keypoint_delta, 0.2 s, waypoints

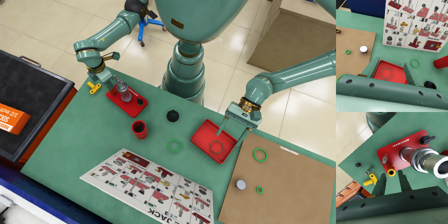R -261 741 429, 7 100 -3, 67 -7 -74, 33. L 226 674 168, -38 67 -64, -86 0 51, 67. Base. Camera 853, 1 93 37, 100 -1 0

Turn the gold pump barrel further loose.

R500502500 L500500500
